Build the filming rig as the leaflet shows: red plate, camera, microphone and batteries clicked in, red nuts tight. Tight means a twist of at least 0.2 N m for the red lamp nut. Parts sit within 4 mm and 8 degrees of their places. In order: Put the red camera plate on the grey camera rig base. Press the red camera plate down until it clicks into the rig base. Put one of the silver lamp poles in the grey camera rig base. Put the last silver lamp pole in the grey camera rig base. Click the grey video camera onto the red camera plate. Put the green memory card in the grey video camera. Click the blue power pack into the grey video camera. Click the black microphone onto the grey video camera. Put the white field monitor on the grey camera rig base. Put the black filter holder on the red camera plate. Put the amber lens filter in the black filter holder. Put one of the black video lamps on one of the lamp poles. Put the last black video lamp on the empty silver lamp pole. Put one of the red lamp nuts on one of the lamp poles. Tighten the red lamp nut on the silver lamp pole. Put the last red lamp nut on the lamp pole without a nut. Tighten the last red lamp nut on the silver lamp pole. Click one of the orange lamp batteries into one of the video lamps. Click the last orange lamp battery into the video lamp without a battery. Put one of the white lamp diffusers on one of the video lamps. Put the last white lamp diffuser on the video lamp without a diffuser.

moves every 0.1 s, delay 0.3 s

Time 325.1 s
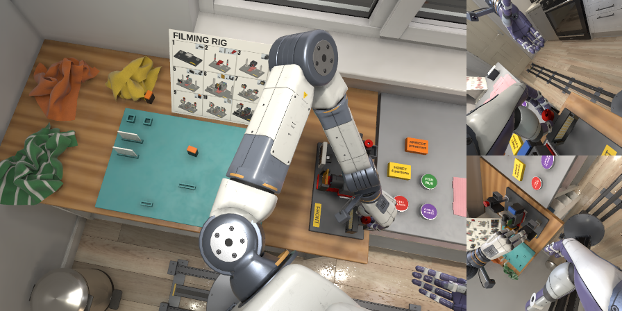C572 R616719249405496532504597524096t515488623i521606624m504606625r487607622l472604602e650683146 L593747287500600500418500557017t514470624i524437626m506439625r490457556l478458551e532641342

L501500499500493500500t500502500i500498500m500498500
L500500499500486500500t500504500i500496500m500496500
L499500499500471500500t500508500i500490500m500489500r500501502l500501501
L499500500500456500500t501508500i500492500r500501504l501502504e465563509
L499500502501446500500t501504500l500501503
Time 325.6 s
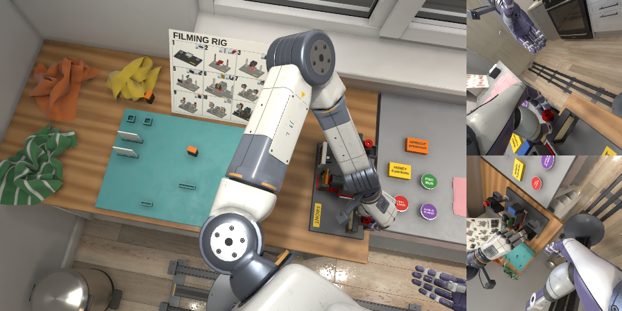C572 R616719249405496532504597524096t515488623i521606624m504606625r487607622l472604602e650683146 L593747287500600500414500551021t514472624i524436626m506438625r490457556l478458551e528645344

L500499502501444499500i500499500r500501506l501502505e501553492
L501500500501443499500t500499500l500500503
L502500499501444499500r500501505l500500503e530542480
L501500499501444500500r500500502l500500502
L501500500501444500500r500500502e537538471
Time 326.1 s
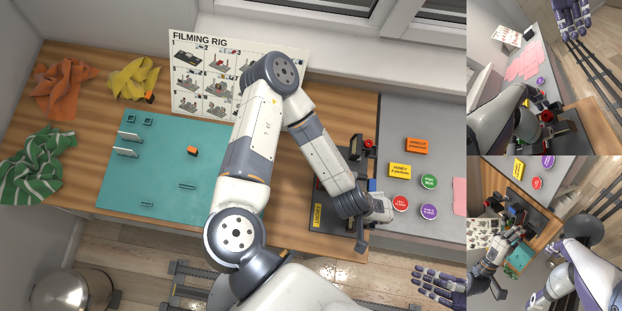C572 R616719249405496532504597524096t515488623i521606624m504606625r487607622l472604602e650683146 L592747287499600500401499487037t515480624i524427626m506428625r490459561l478460555e520668345

L500500499500444500500
L500500499501445501500l500500501e537524470
L500501498501444501500e545500474
L502500498501447501500e549477481
L502499499501465500500l501501501e534477488
